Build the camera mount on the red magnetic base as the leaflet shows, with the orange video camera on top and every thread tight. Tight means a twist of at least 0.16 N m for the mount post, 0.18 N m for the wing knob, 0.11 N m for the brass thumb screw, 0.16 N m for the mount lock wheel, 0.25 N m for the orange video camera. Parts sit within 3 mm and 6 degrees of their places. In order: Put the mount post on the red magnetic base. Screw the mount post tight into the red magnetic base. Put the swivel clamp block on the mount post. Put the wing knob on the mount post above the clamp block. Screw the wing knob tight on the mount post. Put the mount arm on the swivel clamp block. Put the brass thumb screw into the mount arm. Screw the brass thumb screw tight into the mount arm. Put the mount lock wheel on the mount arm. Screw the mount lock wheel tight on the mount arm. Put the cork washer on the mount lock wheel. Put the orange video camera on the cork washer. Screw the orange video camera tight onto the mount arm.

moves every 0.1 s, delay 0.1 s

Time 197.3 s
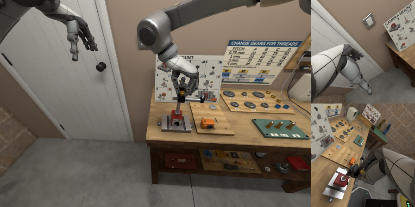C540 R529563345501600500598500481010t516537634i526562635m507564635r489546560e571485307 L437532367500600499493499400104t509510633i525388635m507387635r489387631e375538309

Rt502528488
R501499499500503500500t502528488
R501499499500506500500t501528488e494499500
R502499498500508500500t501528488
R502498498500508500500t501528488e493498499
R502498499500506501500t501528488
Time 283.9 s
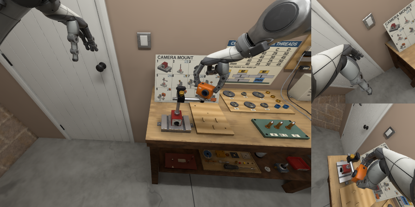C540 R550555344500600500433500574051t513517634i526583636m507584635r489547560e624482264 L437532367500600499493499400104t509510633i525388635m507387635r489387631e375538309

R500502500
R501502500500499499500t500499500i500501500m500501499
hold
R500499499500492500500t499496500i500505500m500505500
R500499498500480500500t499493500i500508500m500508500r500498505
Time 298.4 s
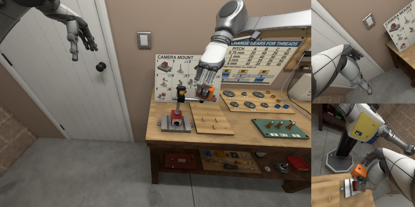C540 R550557344499600501445500416069t512508634i526593636m507594635r489543571e613503300 L437532367500600499493499400104t509510633i525388635m507387635r489387631e375538309

R499500499500446498500e462496521
R499499499500446498500e459478509
R499499498500447498500e456463497
R500498498500452498500t500503500i499497500m500497500e462463491
R501498498500460499500t501506500i499493500m500493500e472471489
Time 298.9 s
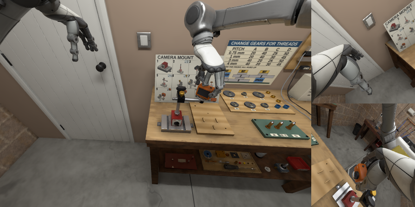C540 R549558344499600500539500408069t512508634i526593636m507594635r489543571e594494307 L437532367500600499493499400104t509510633i525388635m507387635r489387631e375538309

R501498499500473499500t501509500i500495500m500495500
R502499499501487499500t501504500i500495500m500495500
Rt501504500i500495500m500501500
Rt500499500i500499500m500500501
Rt500507499i500497499m500497499r500500499
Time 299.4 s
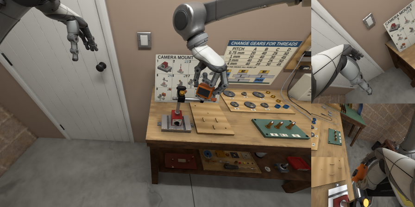C540 R550557344500600500573500432055t513515634i525586636m507588635r489543571e587486304 L437532367500600499493499400104t509510633i525388635m507387635r489387631e375538309

Rt501519497i499491499m500490498r500500497
R500499499500510500500t502530493i499485498m499485496
R501499499500528500500t502527494m499487497r500500497e500505505
R502499499500544500500t502526494i499484498m499485497r500500497
R502499499500552500500t501523496i499486498m500487498r500500497
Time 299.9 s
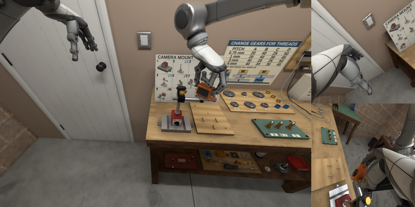C540 R550557344501600500559500420050t513519634i526585635m507586635r489543568e588487304 L437532367500600499493499400104t509510633i525388635m507387635r489387631e375538309

R502499498500556501500t501519497i499489499m500489499r500500497e522507496
R502499498501558501500t500515498i499491499m500492499r500501497e532508491
R501499498501558501500t500511498i499493499m499494499r500501497e543514487
R502499498501558501500t500508499i499495499m499496499e548515481
R502500499500558501500t500507499i499496499m500497499r500501498e549514475
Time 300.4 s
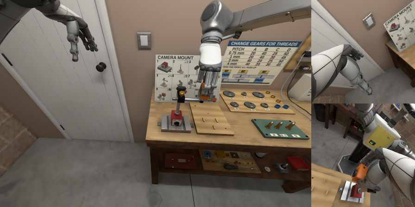C540 R549557344501600500463501407051t513517634i526584635m507585635r489544563e602491300 L437532367500600499493499400104t509510633i525388635m507387635r489387631e375538309

R501499499500558502500t500508499i500496500r500502499
R501499498501558502500t500511499i500495500m500495500e541505462
R501499497501558501500t501514498i499493499m499494499
R501499498501558501500t501515498i499493499r499501499e530501461
R501499498501558500500t501514498e523498465
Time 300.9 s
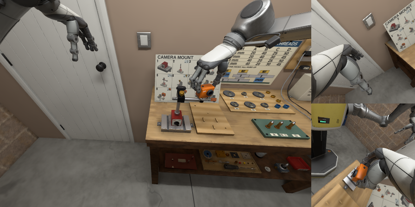C540 R549557344501600499401501488051t513517634i526584635m507585635r489546561e623493282 L437532367500600499493499400104t509510633i525388635m507387635r489387631e375538309

R500499498502555500500t500507499i500497500m500497500
R499499498502550500500t500499500i500500501m501500500r501499501
R499498498501536500500i500501500m500501500
R499498499501517500500t500499500
Ri500501500m500501500
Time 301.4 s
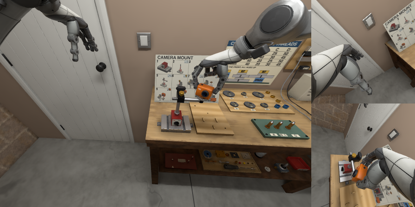C540 R550557345500600499430500571054t513515634i526585636m507586635r489546561e624483266 L437532367500600499493499400104t509510633i525388635m507387635r489387631e375538309

R501500499501499500500t500499500i500502500m500501500
R501500498501492500500t499496500i500505500m500505500
R500499498500481500500t499492500i500507500m500507500r500499505
R501499499500468500500t499494500r500499506
R501500500500456500500t500498500r500499506
